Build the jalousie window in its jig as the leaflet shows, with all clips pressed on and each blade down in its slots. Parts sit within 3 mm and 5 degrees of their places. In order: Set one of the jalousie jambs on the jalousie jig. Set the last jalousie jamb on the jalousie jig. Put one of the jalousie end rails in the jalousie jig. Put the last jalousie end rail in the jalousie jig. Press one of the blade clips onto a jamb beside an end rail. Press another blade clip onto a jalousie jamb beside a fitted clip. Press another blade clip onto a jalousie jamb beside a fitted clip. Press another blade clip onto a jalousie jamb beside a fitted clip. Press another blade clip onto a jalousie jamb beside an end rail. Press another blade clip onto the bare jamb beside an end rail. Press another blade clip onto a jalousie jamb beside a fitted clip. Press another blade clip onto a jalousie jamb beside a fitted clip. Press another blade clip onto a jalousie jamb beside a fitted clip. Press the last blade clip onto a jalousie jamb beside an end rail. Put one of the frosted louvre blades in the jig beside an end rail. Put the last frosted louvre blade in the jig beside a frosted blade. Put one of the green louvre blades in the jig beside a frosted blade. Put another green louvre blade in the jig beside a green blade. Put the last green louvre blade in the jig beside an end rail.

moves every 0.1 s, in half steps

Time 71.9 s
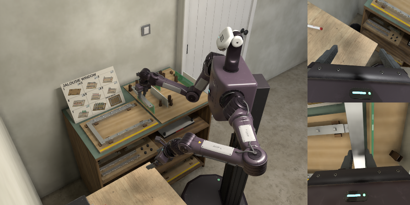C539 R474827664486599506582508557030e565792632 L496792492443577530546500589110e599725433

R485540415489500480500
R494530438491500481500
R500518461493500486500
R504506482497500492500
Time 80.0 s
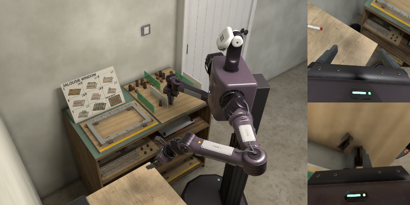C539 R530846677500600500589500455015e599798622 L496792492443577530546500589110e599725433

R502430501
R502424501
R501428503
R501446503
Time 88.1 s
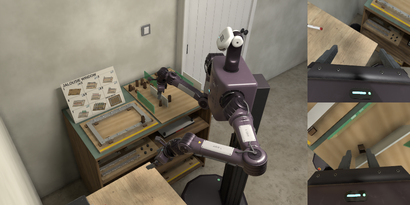C539 R507828673490599505492494600038e584798620 L496792492443576530546500589110e599725433

R518502519490488478500
R510500511494494489500
hold
hold
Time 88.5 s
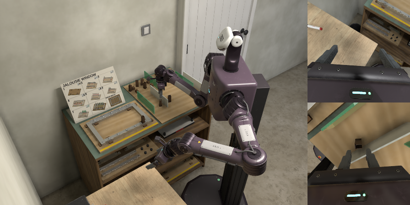C539 R509829676500600499486501599038e579797624 L496792492443577529546500589110e599725433

hold
R501530498
R501562498501500498500
R500566500
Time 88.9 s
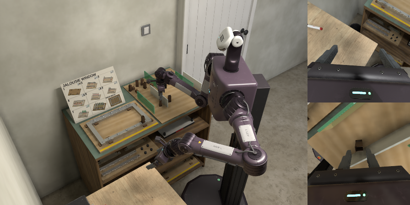C539 R509836675500600500486500599038e581798624 L496792492443577530546500589110e599725433

R501554503
R502542501
R503532499
R502528501
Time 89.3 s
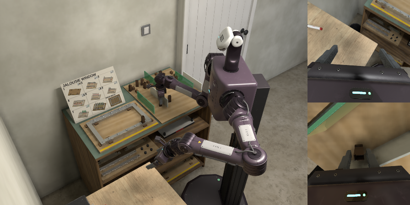C539 R509845675501600500486500599038e583798624 L496792492443577529546500589110e599725433

R504524502
R502514501
hold
hold
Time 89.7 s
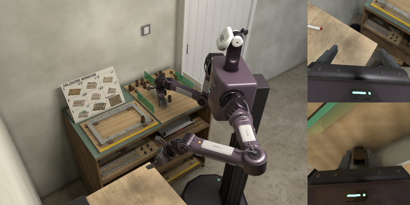C539 R509849675501600500486500599038e584798625 L496792492443577530546500589110e599725433

R502498501501500503462
hold
R502500501500500500500
hold
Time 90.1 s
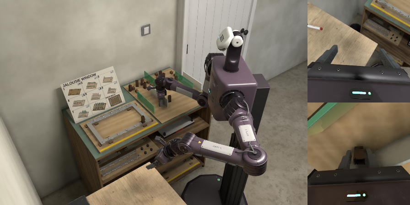C539 R509849675500600500486500599036e584798624 L496792492443577530546500589110e599725433

hold
hold
R502496501
R502484501
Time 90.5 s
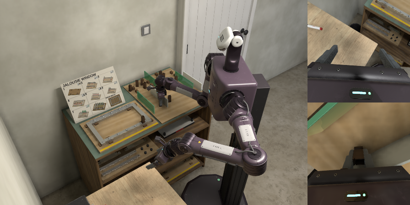C539 R509849675500600500486500599023e584798625 L496792492443577530546500589110e599725433

R502468501
R502446501
R502428501
R502424501
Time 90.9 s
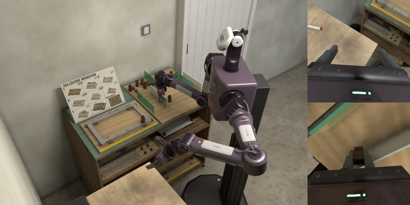C539 R509840675500600500486499599023e582798624 L496792492443577529546500589110e599725433

R502430501
R502444501e488498512
R504464502e495498515
R503484503
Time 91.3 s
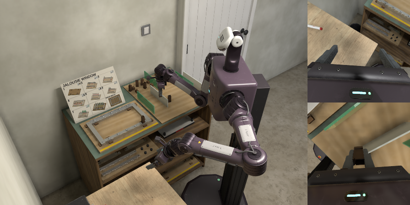C539 R509826675500600500486500599023e580797625 L496792492443577530546500589110e599725433

hold
hold
hold
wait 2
Re505500513
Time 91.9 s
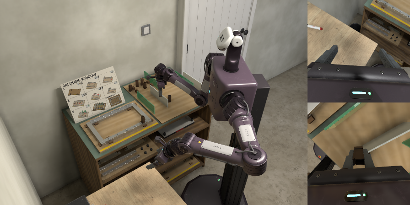C539 R509825675500600500486500599023e580797625 L496792492443577530546500589110e599725433

hold
R490498498504498506500e509500510
R472498490507496514500
R450498480513490525500
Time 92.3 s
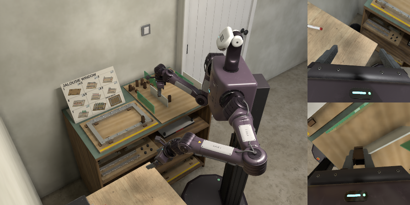C539 R506825674495600503485496599023e582797627 L496792492443577529546500589110e599725433

R427496468519486537500
R412496452519484541500
R406496437515480540500
R411500424508478527500
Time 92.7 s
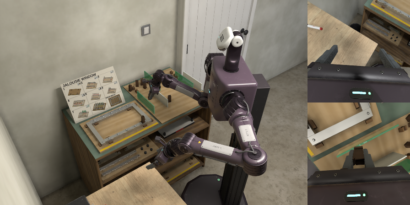C539 R487825664467593514476478594023e586798622 L496792492443577530546500589110e599725433

R420508413501480513500
R428512405497480503500
R439512401496480498500
R453512394494480484500
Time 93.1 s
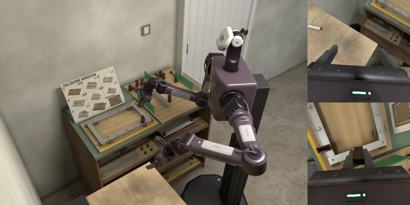C539 R472827646461592508464477590023e579797623 L496792492443577529546500589110e599725433

R466512389493482466500
R475510393494482458500
R484510401497484457500
R493506422498488464500
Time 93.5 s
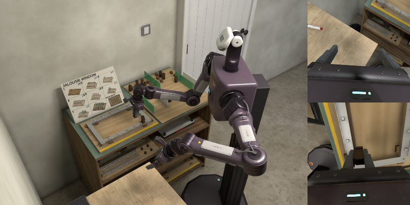C539 R464830622485599501448491585023e560791620 L496792492443577529546500589110e599725433

R500502450499492478500
R504500476500496489500
hold
hold
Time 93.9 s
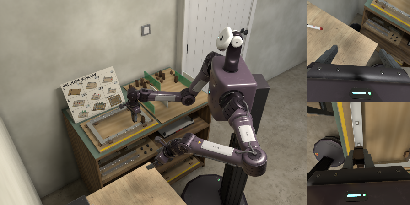C539 R464831612500600501443499582023e554788618 L496792491443577530546500589110e599726433

hold
R499522502497500501500
R499542502
R501542503498500499500
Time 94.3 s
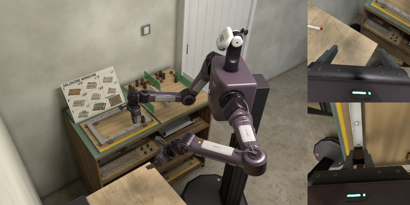C539 R464834612500600500443500582023e554788618 L496792492443577530546500589110e599726433

R503530503
R503522503
R504518502
R502514501
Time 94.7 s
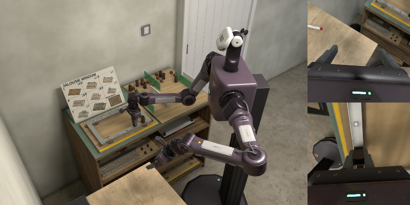C539 R464841612500600499443501582023e554788618 L496792492443577530546500589110e599726433

R501512503
R501512503
R501512503
R501512503
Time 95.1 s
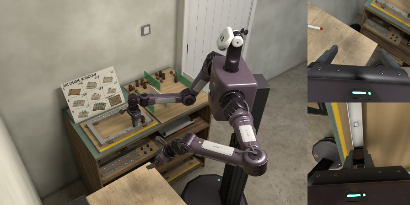C539 R464843612500600500443500582023e554788618 L496791491443576530546500589110e599725433

hold
hold
R501508503
R501506503
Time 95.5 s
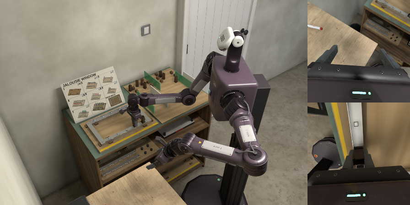C539 R464843612500600500443500582023e554788618 L496792491443576530546500589110e599725433

R501502503
R501500503
R501498503
hold
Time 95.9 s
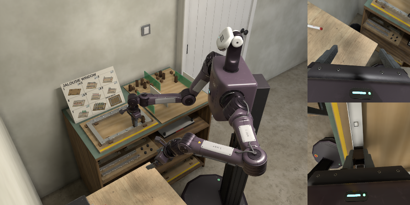C539 R464843612500600499443501582023e554788618 L496792492443577530546500589110e599725433

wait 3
R501500503
R501504503499500502515
hold
hold
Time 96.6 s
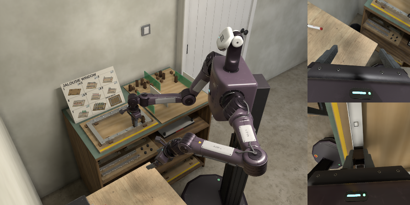C539 R464843612500600499443501582023e554788618 L496792491443576530546500589110e599725433

hold
hold
R502500501500500500500
hold
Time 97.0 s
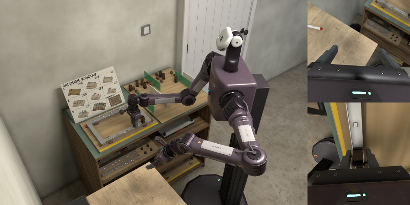C539 R463844612500600499443501582038e554788618 L496792492443577530546500589110e599725433

hold
R504498502
hold
hold
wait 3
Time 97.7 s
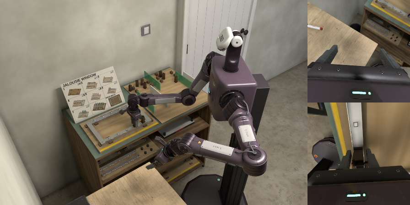C539 R463844612500600499443501582038e554788618 L496792492443577530546500589110e599726433

R504478502
R503454503
R504426506499502502500
R509410515500504504500
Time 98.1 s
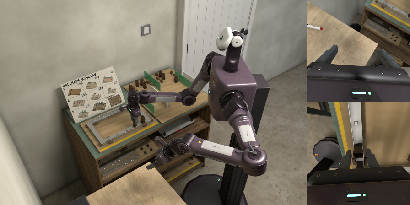C539 R464834613499600499444500583038e555788618 L496792492443577530546500589110e599726433

R530432546498514514500e535520520
R552466580496526524492
R566488599497532523500
R570496605498532514500
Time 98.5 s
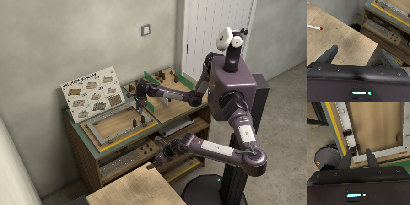C539 R473824627485599499459495591038e569795622 L496792492443577530546500589110e599726433

R568502604499532508500
R567506601499532506500
R569506602500532504500
R570504603500532504500
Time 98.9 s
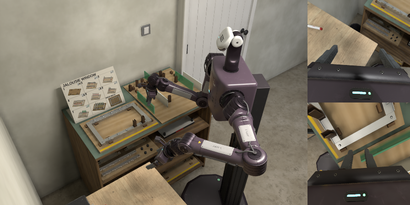C539 R488825650479598502482494598030e582798623 L496792492443577530546500589110e599726433

R570502603499534506500
R570502603499534506500
R570504603500532504500
R570504603502532505500
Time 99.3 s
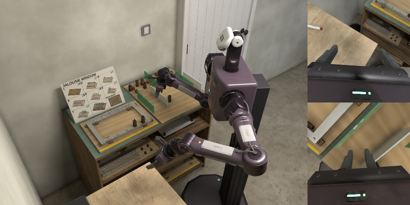C539 R502825669476597507505494600030e588798620 L496792492443577530546500589110e599726433

R570504603502532505500
R570504603502532505500
R570506603502532505500
R570506605502532505500
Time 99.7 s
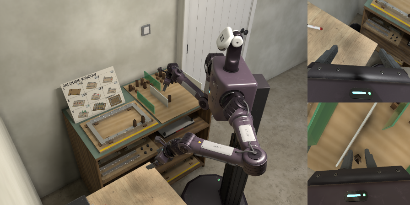C539 R519826695474595515532494595030e586798618 L496792492443577530546500589110e599725433

R570506605502532505500
R570506605504532506500
R570506605505532504500
R570506603501534503500
